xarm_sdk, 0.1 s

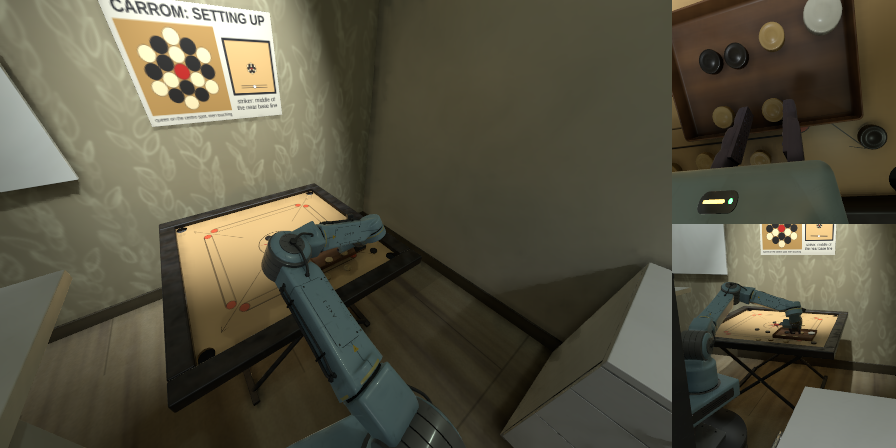R 659 -148 544, 59 14 -80, 23 -97 0, 37. Base. Camera 22 152 1127, 77 -30 -56, -36 -93 0
arm.set_servo_cartesian([658.8, -148.5, 544.5, 179.9, -37.2, 13.3])
arm.set_gripper_position(434)
base.move(0.0, 0.0, 0.0)

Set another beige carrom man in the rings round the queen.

arm.set_servo_cartesian([658.5, -149.5, 543.5, 180.3, -36.8, 12.8])
base.move(0.0, 0.1, 0.0)
